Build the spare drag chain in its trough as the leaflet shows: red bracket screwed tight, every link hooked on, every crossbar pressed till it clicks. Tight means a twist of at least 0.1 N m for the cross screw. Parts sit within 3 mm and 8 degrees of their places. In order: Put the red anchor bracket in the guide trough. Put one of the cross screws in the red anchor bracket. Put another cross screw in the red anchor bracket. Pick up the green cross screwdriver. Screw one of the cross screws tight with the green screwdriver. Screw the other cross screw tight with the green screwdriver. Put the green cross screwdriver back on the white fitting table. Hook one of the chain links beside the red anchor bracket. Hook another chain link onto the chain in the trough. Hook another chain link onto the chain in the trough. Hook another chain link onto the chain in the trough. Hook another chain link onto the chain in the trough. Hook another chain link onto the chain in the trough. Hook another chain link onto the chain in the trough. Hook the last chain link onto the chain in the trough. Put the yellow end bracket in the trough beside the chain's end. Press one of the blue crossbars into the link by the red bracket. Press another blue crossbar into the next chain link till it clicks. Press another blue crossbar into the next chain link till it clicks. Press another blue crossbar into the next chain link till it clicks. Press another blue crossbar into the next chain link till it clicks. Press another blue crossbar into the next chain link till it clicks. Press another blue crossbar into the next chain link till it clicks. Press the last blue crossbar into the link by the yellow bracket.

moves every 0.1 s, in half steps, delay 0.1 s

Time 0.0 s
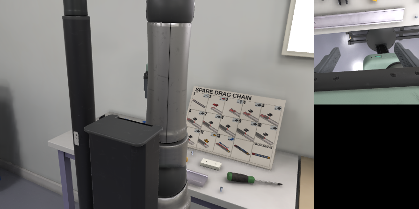C518 R506571481500600501587500451110e507494393

hold
B500503500
B500511500
B500523500
B500534500
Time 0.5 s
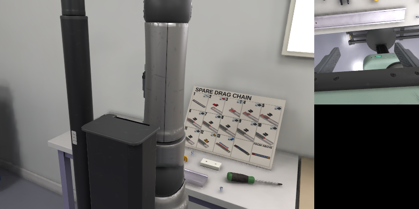C518 R501571485500600501587501451110e503494395

B499544501
B499552501
B500558500
B500562500
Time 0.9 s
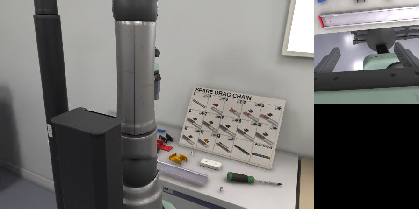C518 R482571494500600501587500451110e483494406

B500564501
B500565501
B499563500
B499559500
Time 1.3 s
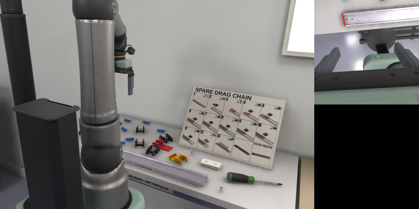C518 R457571508500600501587500452110e458494420

B500553501
B500546501
B500537500
B500527500
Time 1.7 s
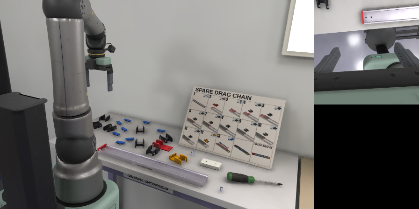C518 R438571518500600501588500452110e440494430

hold
hold
hold
hold
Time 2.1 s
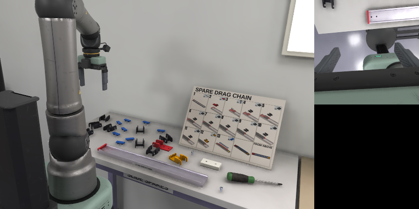C518 R436571519500600501588500452110e437494431

hold
hold
hold
R508502502500496500500
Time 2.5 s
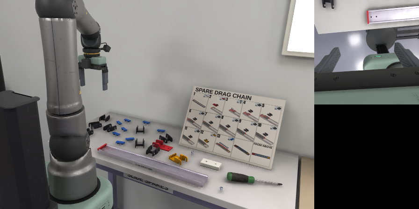C518 R436571519500600501588500452110e437494431

R519506504500490500496
R533514507500484500500
R547522510500476500492
R560530516500470500500
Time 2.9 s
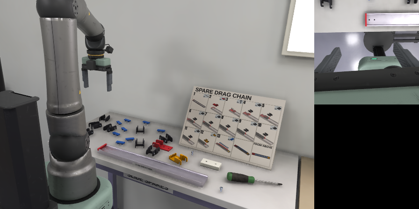C518 R443574521500600501593500463102e438494433

R569534516500466500496
R569536516500464500500
R569536516500464500496
R569536520501464498500
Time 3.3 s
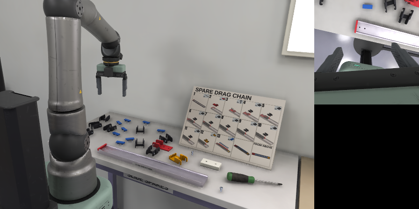C518 R458582524499600500599501489094e439495441

R569538520501464498496
R567538519500464500500
R566540517500464500496
R565540516501464498500
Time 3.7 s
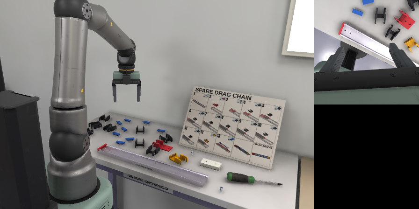C518 R473591529499600500598501517086e443497452

R562542517501464498496
R564544517500464500500
R565548516500464500496
R562552512501464498500
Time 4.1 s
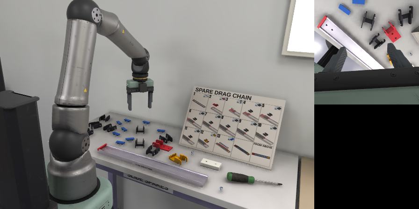C518 R489602533499600500588501547078e448500463

R559554510503464499496
R556558511502464501500
R553562512500464500496
R547564510501464498500
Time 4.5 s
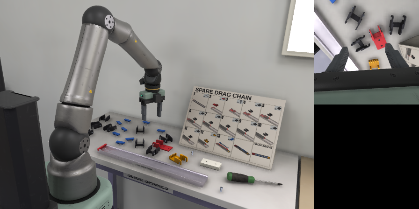C518 R501615535499600500572501569070e457506473

R541566505501464498497
R530562503500468500500
R520556505500474500500
R510542503501482498500
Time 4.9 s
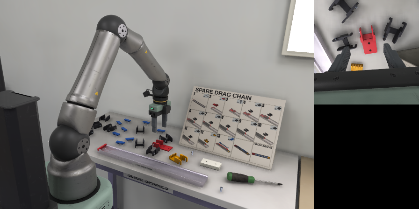C518 R508629536499600500554501584067e465512480

R504526500501488498500
R500512500
R500504500500498500503
hold
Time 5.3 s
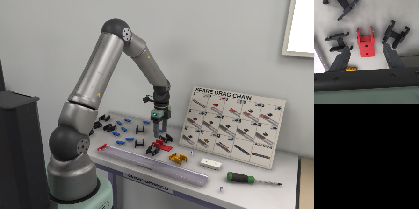C518 R508631536499600500551501586070e467513481

R500498500500500500496
hold
hold
hold
R498508499500502500496
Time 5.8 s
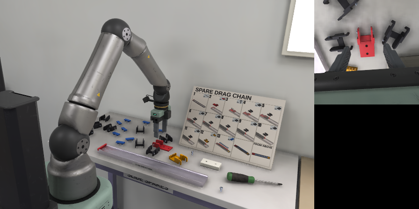C518 R508631536499600500551501586066e467513481

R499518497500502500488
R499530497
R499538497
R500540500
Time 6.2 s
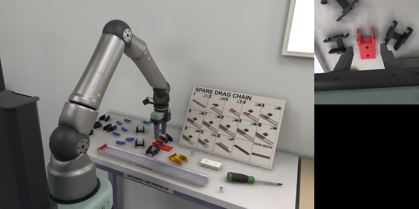C518 R508636536499600500551501586054e468516483

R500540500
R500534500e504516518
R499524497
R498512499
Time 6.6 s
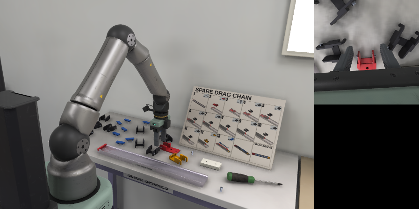C518 R508644536499600500552501586054e470519487

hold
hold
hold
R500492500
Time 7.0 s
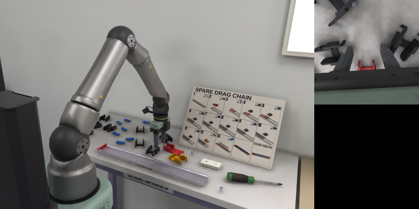C518 R507645536499600500552501586054e470519487

R500484500
R504474497
R511470492500502500500
R520474486
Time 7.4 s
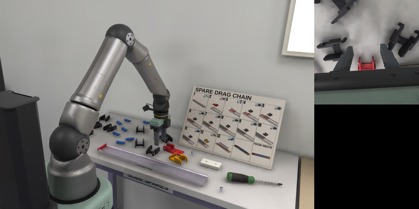C518 R509639534500600500552500585054e469517485

R526484482
R530490480
R531496478500502500500
R530504480
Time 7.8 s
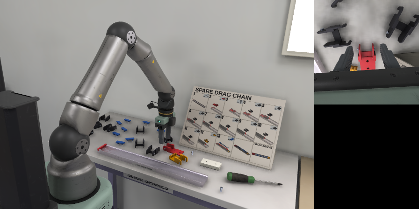C518 R516637530499600500553500585054e471516481

R529514482
R522524485500502500500
R516528488
R508524493
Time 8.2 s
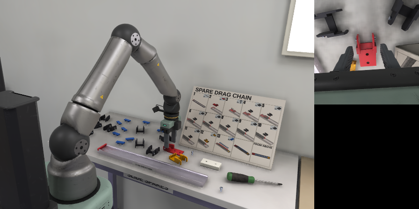C518 R520642527499600500554501584054e476518482

R504516497
R500508500
hold
hold
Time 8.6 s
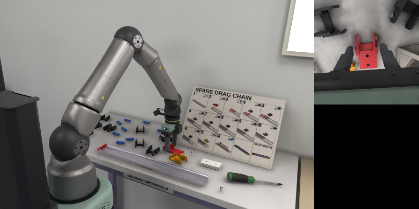C518 R520644527499600500554500584054e477519483

hold
R500500500500500500460
R500500500500500500460
R500500500500500500460
R500500500500500500490
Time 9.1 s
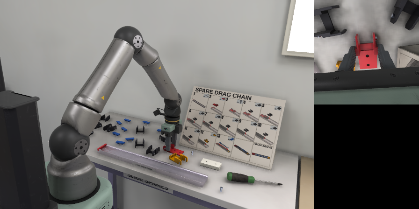C518 R520644527499600500554500584042e477519483

R500500500500500500490
R500500500500500500490
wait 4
R500490500
R498476499
R488458498500502500500
R477446496500506500500
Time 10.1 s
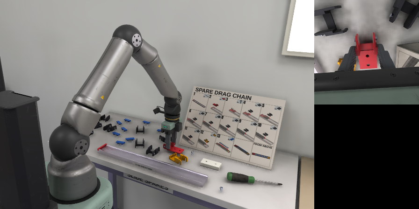C518 R519639527499600500554500584042e474516480

R472452496500518500500
R473464499500530500500
R474476497499534502500
R473482494499536502500
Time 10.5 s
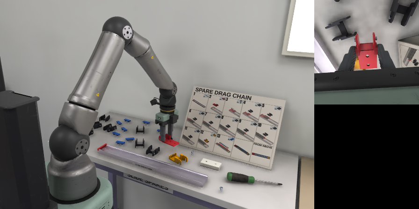C518 R513630526499600500569500572042e467511477

R475484495500536500500
R472486496500534500500
R475490495500534500500e470490499
R478492494500536500500
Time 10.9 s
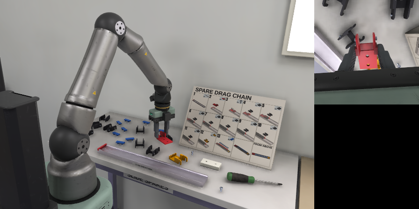C518 R507627524499600501586500550042e461508475

R477492496498536499500
R479492497499536502500
R478494499500534500500
R479494497500534500500
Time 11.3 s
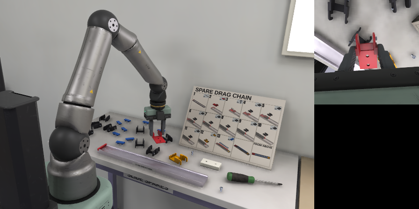C518 R502625524500600500598500522042e456507475

R478496494500536500500
R481496494500536500500
R481496496500534500500
R479496497499534502500
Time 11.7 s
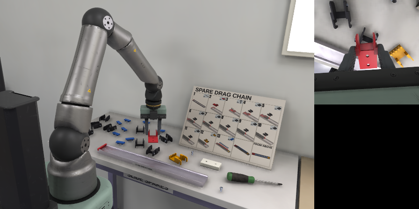C518 R497625523500600501600501494042e453505473

R480496495500536500500
R480496495500536500500
R480498495500536500500
R479500497500534500500
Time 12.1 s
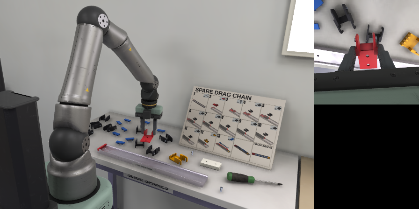C518 R492624522500600501594500467042e449504472

R478498499500534500500
R479496497500536500500
R479498497499536502500
R480500498499534502500
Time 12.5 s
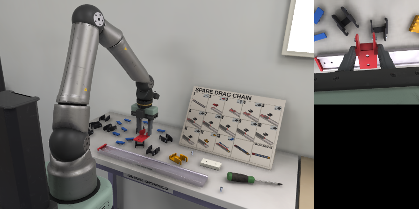C518 R488624521500600501584501445042e446503471

R480500498498534499500
R480500495500536500500
R481500494500536500500
R484500496500536500500
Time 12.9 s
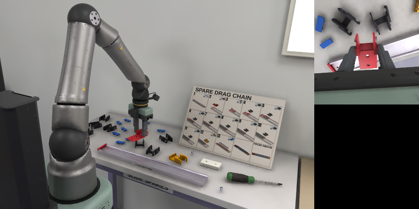C518 R483624520500600500563500422042e443502470

R481502496500534500500
R480502495500534500500
R479502497500536500500
R478500499500536500500e479498500
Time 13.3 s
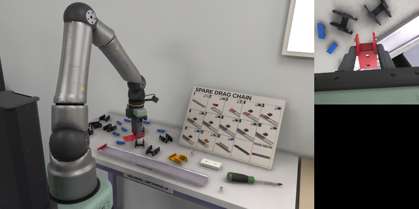C518 R479624520500600500539500408042e440502469

R479500497500534500500
R477500496500534500500
R477500496500536500500
R477502496500536500500
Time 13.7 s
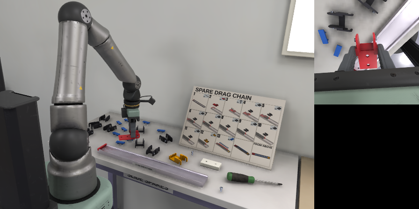C518 R473624519500600500513500401042e436501468

R475504495500534500500
R475504495500534500500
R474506497500536500500
R475506495500536500500
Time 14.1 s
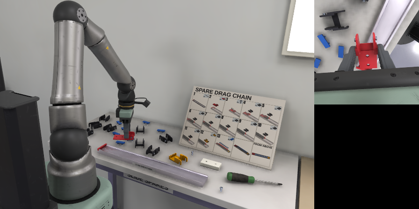C518 R469625518501600500489500401042e433501467

R473508494500534500500
R471508495500534500500
R468514496500536500500
R466520495500534500500
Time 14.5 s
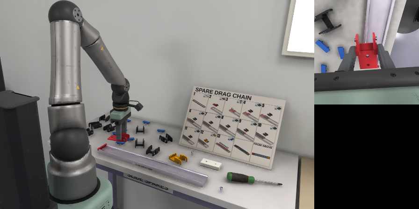C518 R462627517501600500463500407042e429501467

R464530494500524500500
R466540495500514500500
R479538497
R491528500
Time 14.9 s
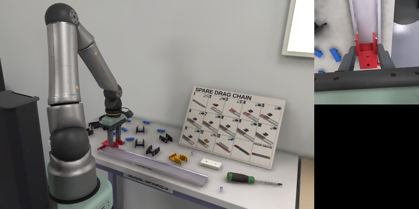C518 R455636516501600500451500413042e426504472

R498512499
hold
R500500500
hold
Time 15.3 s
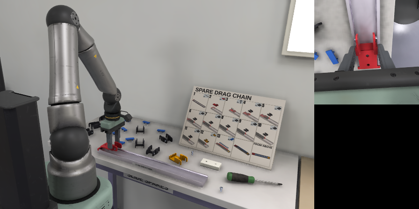C518 R455637516501600500451500413042e426504473

hold
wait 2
R498504499
R497506501
R499508502
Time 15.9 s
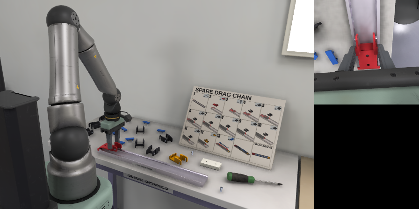C518 R455638516501600500452500413042e426505474

R500510500
R500510500
R500508500
hold
